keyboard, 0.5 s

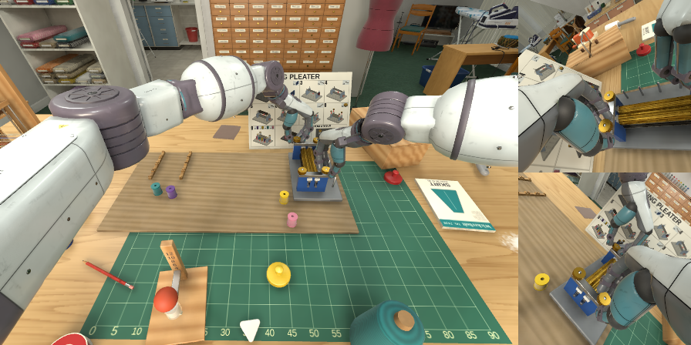R 206 458 538, 0 100 0, -32 0 95, 23, tips 20 36 153, 34 79 156, 9 80 156. L 133 460 714, 0 100 0, -92 0 -40, 23, tips 21 -36 153, 35 -80 155, 8 -78 154. Base. Head 0 41. Camera 581, 0 66 75, 100 0 0

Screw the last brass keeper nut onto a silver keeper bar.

R> d11 s10 z42 thumb 1 -18 1 index -1 27 -2 middle 0 26 -2 L> a9 s12 z40 thumb 0 17 0 index -1 -26 -1 middle 0 -21 0
